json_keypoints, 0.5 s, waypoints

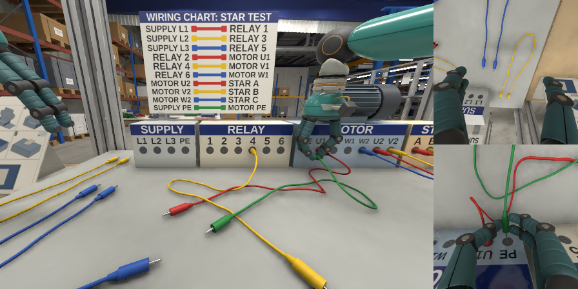R 577 -252 61, 6 -1 -100, 1 100 -1, 8, tips 0 -13 145, 12 12 146, -12 12 146. L 429 309 159, 20 0 -98, -1 100 -1, 126, tips 0 75 145, 12 -74 147, -12 -74 147. Base. Head 0 15. Camera 199 0 183, 97 0 -26, 0 -100 0
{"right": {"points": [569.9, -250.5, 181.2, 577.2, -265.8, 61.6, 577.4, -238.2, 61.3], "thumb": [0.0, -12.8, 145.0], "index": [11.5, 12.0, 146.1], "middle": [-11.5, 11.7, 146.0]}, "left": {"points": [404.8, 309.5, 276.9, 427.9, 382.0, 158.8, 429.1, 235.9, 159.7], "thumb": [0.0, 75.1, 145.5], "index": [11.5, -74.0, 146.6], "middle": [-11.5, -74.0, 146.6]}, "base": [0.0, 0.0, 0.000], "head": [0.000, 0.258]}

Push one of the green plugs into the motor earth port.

{"right": {"points": [573.3, -248.5, 183.3, 581.2, -259.9, 63.7, 580.9, -239.9, 63.4], "thumb": [0.0, 1.2, 139.0], "index": [11.5, 1.0, 142.1], "middle": [-11.5, 1.7, 141.9]}, "left": {"points": [404.7, 309.5, 276.9, 427.9, 382.0, 158.8, 429.0, 235.9, 159.7]}}
